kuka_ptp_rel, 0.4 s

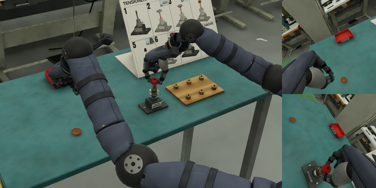R joints 80 4 -47 59 46 -83 15, 701 -1 112, 0 0 -100, 91 42 0, 11, tips 14 28 125, 17 64 126, 7 44 71, -9 41 64, -21 41 57. L joints 89 31 -49 52 61 -82 16, 736 290 183, 1 -17 -98, -100 0 -1, 0, tips 15 -40 124, 17 -51 125, 7 -44 68, -10 -41 61, -22 -40 55. Torso joints 551. Base. Camera -95 804 852, 60 -56 -58, -67 -74 3

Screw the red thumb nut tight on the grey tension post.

R: PTP_REL {A1 0.01, A2 -0.03, A3 -0.01, A4 -0.06, A5 0.00, A6 0.02, A7 -0.01}
R: GRIP(16.8)
R: SET_thumb({thumb_x -0.9, thumb_y -13.3, thumb_z 1.6})
R: SET_index({index_x -2.2, index_y 13.6, index_z 1.6})
L: PTP_REL {A1 0.00, A2 -0.01, A3 0.00, A4 -0.05, A5 0.01, A6 0.02, A7 -0.04}
L: GRIP(0.3)
